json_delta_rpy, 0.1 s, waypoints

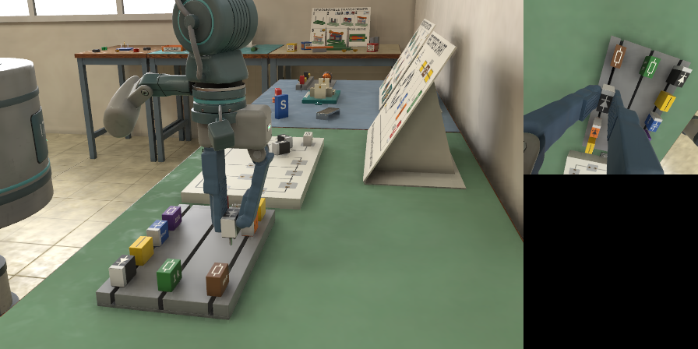R 393 -469 83, 0 0 -100, -84 54 0, 17. Base. Camera 221 -1076 356, 33 89 -32, 94 -35 -2

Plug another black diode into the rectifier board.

{"arm": {"position": {"x": 10.6, "y": 28.1, "z": 10.0}, "rotation": {"roll": 0.4, "pitch": 0.2, "yaw": 0.1}, "grip": 0.00}, "base": {"forward": 0.1, "left": 0.3, "turn_left": 0.0}}
